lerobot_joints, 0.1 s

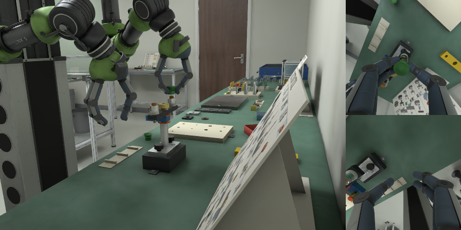R joints -3 -27 130 34 -81 123, 321 -150 163, 0 0 -100, -50 -87 0, 40, tips 0 -29 145, 12 28 147, -12 28 147. L joints -37 -5 120 -31 -97 -122, 395 39 206, -6 -8 -99, 87 49 -9, 14, tips 0 15 145, 12 -15 146, -12 -17 146. Torso joints 816. Base. Camera 711 -693 313, -39 89 -23, 92 39 -3
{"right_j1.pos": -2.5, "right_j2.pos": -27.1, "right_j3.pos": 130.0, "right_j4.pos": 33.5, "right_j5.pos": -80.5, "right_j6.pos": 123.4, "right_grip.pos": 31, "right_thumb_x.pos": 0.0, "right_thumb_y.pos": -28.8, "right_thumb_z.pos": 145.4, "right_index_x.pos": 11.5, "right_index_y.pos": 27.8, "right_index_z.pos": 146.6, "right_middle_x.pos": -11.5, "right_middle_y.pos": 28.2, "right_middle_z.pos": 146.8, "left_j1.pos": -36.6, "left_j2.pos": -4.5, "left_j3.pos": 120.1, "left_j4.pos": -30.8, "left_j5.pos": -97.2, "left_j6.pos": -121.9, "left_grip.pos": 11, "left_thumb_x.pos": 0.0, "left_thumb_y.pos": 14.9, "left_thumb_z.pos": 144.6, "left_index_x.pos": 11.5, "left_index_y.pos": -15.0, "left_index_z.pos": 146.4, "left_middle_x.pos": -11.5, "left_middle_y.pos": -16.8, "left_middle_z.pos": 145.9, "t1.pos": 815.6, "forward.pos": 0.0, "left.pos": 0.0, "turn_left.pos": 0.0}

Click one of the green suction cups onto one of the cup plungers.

{"right_j1.pos": -2.5, "right_j2.pos": -27.1, "right_j3.pos": 130.0, "right_j4.pos": 33.5, "right_j5.pos": -80.5, "right_j6.pos": 123.4, "right_grip.pos": 32, "right_thumb_x.pos": 0.0, "right_thumb_y.pos": -28.8, "right_thumb_z.pos": 145.4, "right_index_x.pos": 11.5, "right_index_y.pos": 28.3, "right_index_z.pos": 146.5, "right_middle_x.pos": -11.5, "right_middle_y.pos": 28.3, "right_middle_z.pos": 146.7, "left_j1.pos": -36.6, "left_j2.pos": -4.7, "left_j3.pos": 120.1, "left_j4.pos": -31.0, "left_j5.pos": -96.8, "left_j6.pos": -121.8, "left_grip.pos": 0, "left_thumb_x.pos": 0.0, "left_thumb_y.pos": 1.6, "left_thumb_z.pos": 139.2, "left_index_x.pos": 11.5, "left_index_y.pos": -2.6, "left_index_z.pos": 141.8, "left_middle_x.pos": -11.5, "left_middle_y.pos": -4.1, "left_middle_z.pos": 141.0, "t1.pos": 815.6, "forward.pos": 0.0, "left.pos": -0.1, "turn_left.pos": 0.0}
